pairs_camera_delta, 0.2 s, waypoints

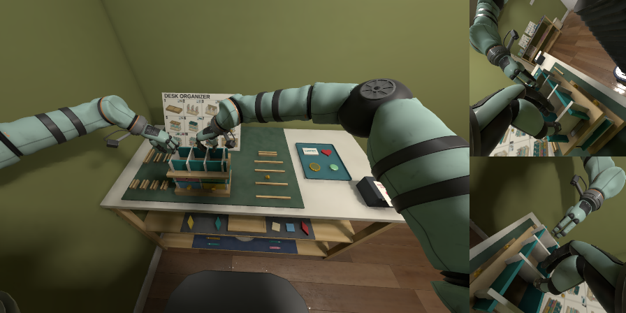R -96 -25 576, 1 57 82, -99 -11 9, 20, tips 13 23 105, 17 55 105, 3 55 106. L -241 -21 574, 6 55 83, -100 1 6, 20, tips 12 -23 105, 18 -56 105, 4 -56 105. Base. Camera 1437, 0 -69 -72

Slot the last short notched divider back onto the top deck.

R: position x=+30 y=-4 z=-6 rotation rx=-0.1 ry=+0.0 rz=+0.0 grip=+1 thumb thumb_x=+0 thumb_y=+0 thumb_z=+0 index index_x=+0 index_y=+0 index_z=+0 | L: position x=-10 y=+9 z=-16 rotation rx=-0.3 ry=-1.8 rz=-2.0 grip=-1 thumb thumb_x=+0 thumb_y=-1 thumb_z=+0 index index_x=+0 index_y=+0 index_z=+0 middle middle_x=+0 middle_y=+0 middle_z=+0 | base forward=+0 left=+0 turn_left=+0.0
